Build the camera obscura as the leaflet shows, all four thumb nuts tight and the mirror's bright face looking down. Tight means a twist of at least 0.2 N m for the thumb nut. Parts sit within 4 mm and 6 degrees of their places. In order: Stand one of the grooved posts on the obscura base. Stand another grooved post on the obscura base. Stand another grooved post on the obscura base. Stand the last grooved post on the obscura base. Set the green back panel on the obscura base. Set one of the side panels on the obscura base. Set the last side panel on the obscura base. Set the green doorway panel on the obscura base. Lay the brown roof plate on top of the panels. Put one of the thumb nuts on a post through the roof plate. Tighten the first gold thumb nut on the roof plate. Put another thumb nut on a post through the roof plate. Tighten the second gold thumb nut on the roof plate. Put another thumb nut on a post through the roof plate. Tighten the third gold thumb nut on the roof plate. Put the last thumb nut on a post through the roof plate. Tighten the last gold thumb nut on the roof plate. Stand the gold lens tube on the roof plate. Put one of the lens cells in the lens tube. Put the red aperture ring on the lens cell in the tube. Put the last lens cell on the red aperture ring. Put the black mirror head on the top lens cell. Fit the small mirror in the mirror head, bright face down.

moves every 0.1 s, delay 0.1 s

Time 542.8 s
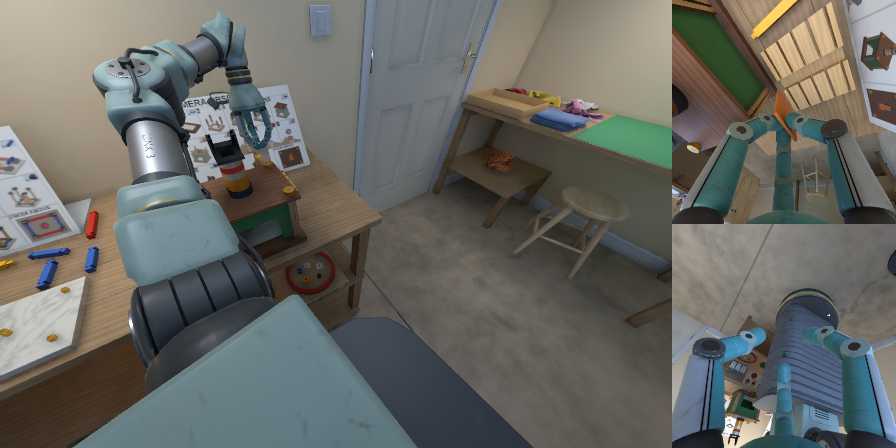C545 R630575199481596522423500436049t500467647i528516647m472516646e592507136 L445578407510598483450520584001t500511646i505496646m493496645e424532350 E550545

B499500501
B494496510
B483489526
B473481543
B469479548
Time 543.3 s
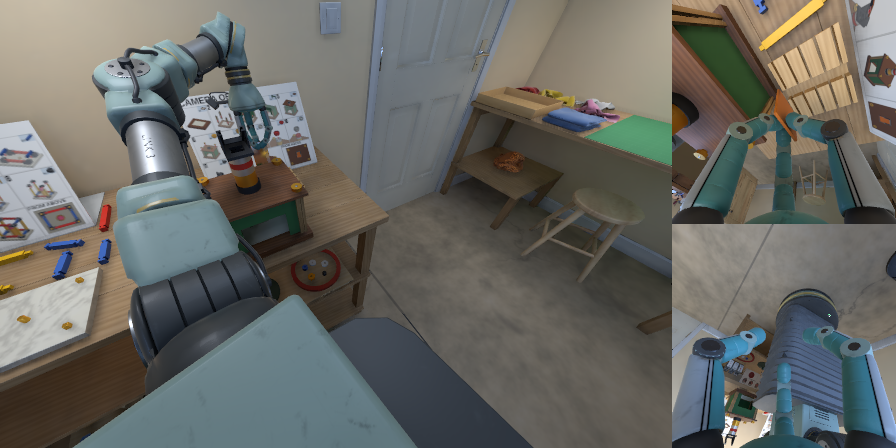C546 R629575199481596522423500436049t500467647i528516647m472516646e591507134 L444579407510598482450521584001t500511646i505496646m493496645e423532348 E550545

B474482541
B485490523
hold
hold
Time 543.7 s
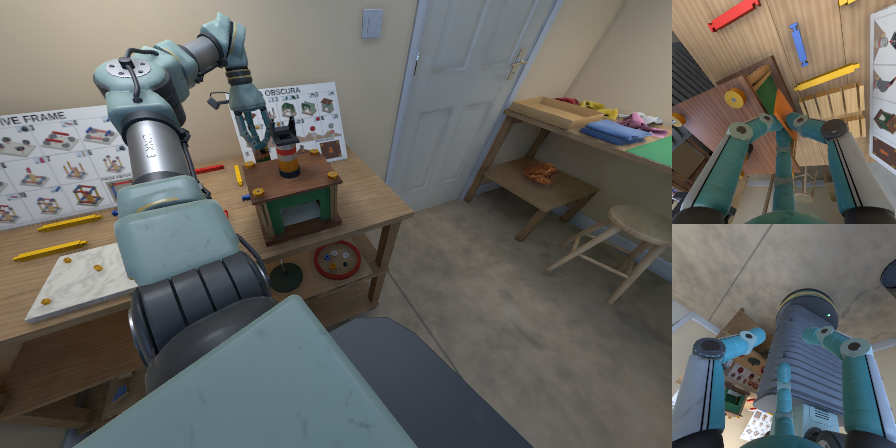C545 R630575200482596523423501436049t500467647i528516647m472516646e593507139 L446577408511598483450520584001t500511646i505496646m493496645e425532353 E550545

hold
hold
hold
hold
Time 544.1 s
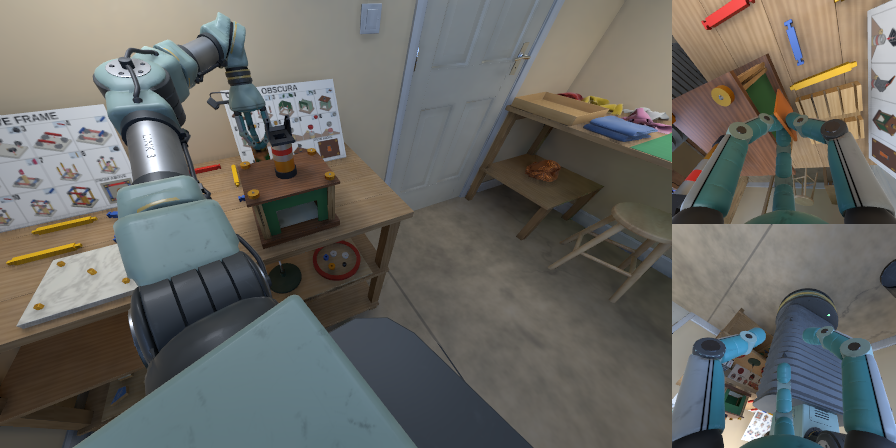C545 R630575199481596522423500436049t500467647i528516647m472516646e592507136 L445579407510598482450520584001t500511646i505496646m493496645e424532349 E550545

hold
hold
hold
hold
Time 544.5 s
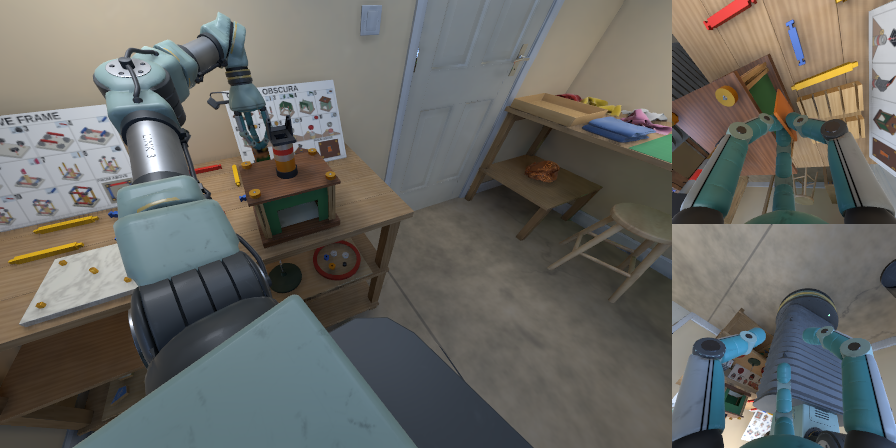C545 R630575199481596522423500436049t500467647i528516647m472516646e592507136 L445579407510598482450520584001t500511646i505496646m493496645e424532350 E550545

hold
hold
L503489500t500489494i490508493
L506479501501500501500
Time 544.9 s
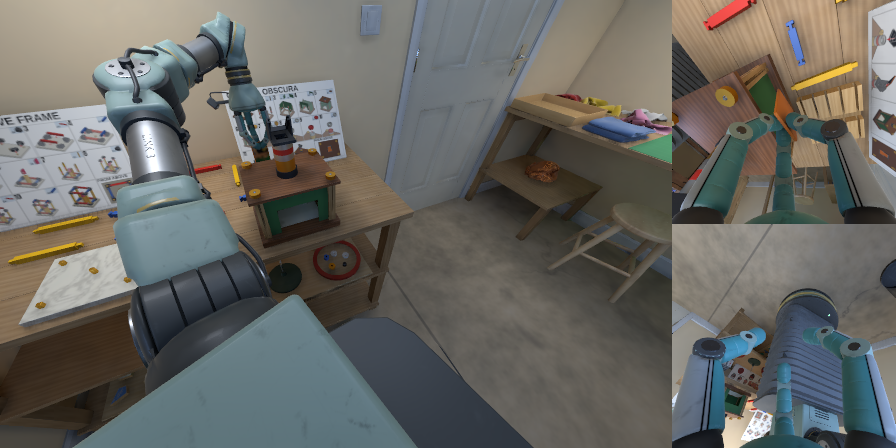C545 R630575199482596522423500436049t500467647i528516647m472516646e592507136 L445578407510598483450520584001t500511646i505496646m493496645e424532350 E550545

L512463500503500502500
L518451497506501503500
L522442492510502504500
L525438487514502506500
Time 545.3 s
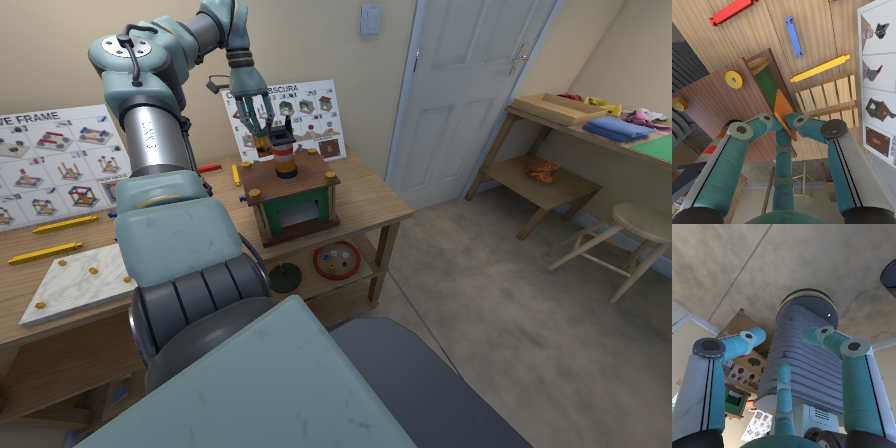C545 R630575199481596522423500436049t500467647i528516647m472516646e592507136 L449567408508599486450516585001t500511646i505496646m493496645e427525349 E550545

L526437480518502509500e492470479
L528438473522503510500
L529441466525503512500
L529445460528504513500
